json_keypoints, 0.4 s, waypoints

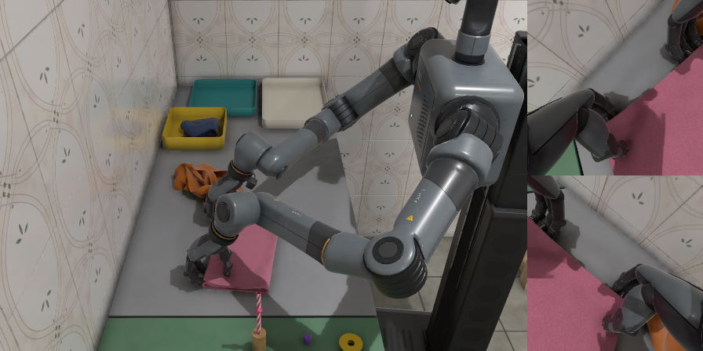R 582 54 842, -20 0 -98, 98 5 -20, 41, tips 17 19 123, 26 76 125, 6 76 125, -15 75 121. L 586 250 842, -20 1 -98, -98 7 20, 42, tips 17 -18 123, 26 -77 125, 6 -76 124, -15 -75 121. Base. Camera 380 1099 1734, 8 -81 -58, -99 -10 0
{"right": {"points": [605.9, 54.5, 959.4, 552.7, 52.6, 847.7, 612.2, 55.8, 835.8], "thumb": [16.9, 18.8, 123.5], "index": [26.2, 76.4, 124.7], "middle": [5.6, 75.9, 124.5], "ring": [-15.1, 74.7, 120.7]}, "left": {"points": [609.2, 248.7, 959.3, 555.2, 251.7, 847.8, 615.9, 247.4, 835.5], "thumb": [17.3, -17.8, 123.3], "index": [26.3, -76.6, 124.5], "middle": [5.6, -76.1, 124.5], "ring": [-15.1, -74.6, 121.0]}, "base": [0.0, 0.0, 0.000]}

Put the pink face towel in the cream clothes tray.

{"right": {"points": [606.0, 54.6, 959.0, 560.5, 53.1, 845.7, 603.9, 55.4, 837.0], "thumb": [17.5, 28.5, 122.4], "index": [25.3, 68.7, 123.8], "middle": [5.6, 70.1, 123.8], "ring": [-14.8, 66.9, 120.7]}, "left": {"points": [609.2, 248.9, 958.4, 562.8, 251.5, 845.5, 607.4, 248.3, 836.3], "thumb": [17.2, -27.5, 122.4], "index": [25.3, -69.6, 123.5], "middle": [5.6, -70.7, 124.3], "ring": [-14.8, -68.0, 121.0]}}
